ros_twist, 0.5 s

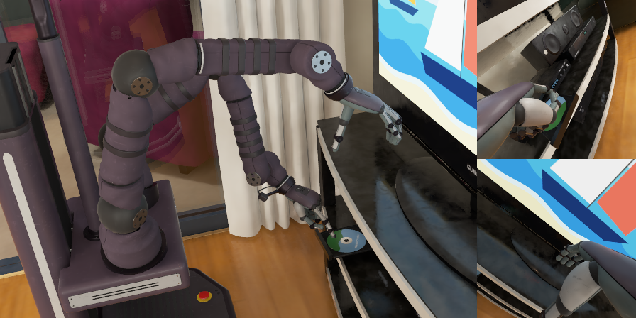R 628 -253 861, 0 0 -100, 100 0 0, 114, tips 15 -24 137, 21 109 141, 4 109 141, -13 110 136, -28 111 118. L 580 77 406, 14 -10 -98, -76 62 -18, 0, tips 34 -88 105, 30 -118 140, 5 -31 67, -9 -29 61, -22 -31 56. Camera 179 -1461 1534, 12 87 -47, 97 -19 -12

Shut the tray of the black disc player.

right_twist: {linear: {x: 0.000, y: 0.000, z: 0.000}, angular: {x: 0.00, y: 0.00, z: 0.00}}
right_gripper: {position: 0.114}
right_thumb: {thumb_x: 0.000, thumb_y: 0.000, thumb_z: 0.000}
right_index: {index_x: 0.000, index_y: 0.000, index_z: 0.000}
right_middle: {middle_x: 0.000, middle_y: 0.000, middle_z: 0.000}
right_ring: {ring_x: 0.000, ring_y: 0.000, ring_z: 0.000}
right_little: {little_x: 0.000, little_y: 0.000, little_z: 0.000}
left_twist: {linear: {x: -0.112, y: -0.005, z: -0.068}, angular: {x: -0.26, y: -0.38, z: 0.50}}
left_gripper: {position: 0.000}
left_thumb: {thumb_x: 0.000, thumb_y: 0.000, thumb_z: 0.000}
left_index: {index_x: 0.000, index_y: 0.000, index_z: 0.000}
left_middle: {middle_x: 0.000, middle_y: 0.000, middle_z: 0.000}
left_ring: {ring_x: 0.000, ring_y: 0.000, ring_z: 0.000}
left_little: {little_x: 0.000, little_y: 0.000, little_z: 0.000}
